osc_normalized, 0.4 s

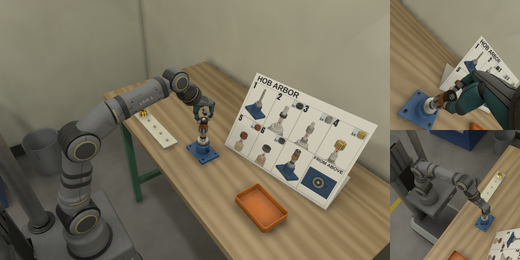R 536 17 162, 0 0 -100, 99 -16 0, 14, tips 13 20 105, 13 57 105, 6 36 54. Base. Camera 60 -607 781, 44 62 -65, 82 -57 1

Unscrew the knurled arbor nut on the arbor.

[0.001, 0.000, -0.002, -0.003, 0.002, 0.575, 1.00, 0.000, 0.000, 0.000, 0.000, 0.000, 0.000, 0.000, 0.006, -0.009, 0.000, 0.000, 0.000]
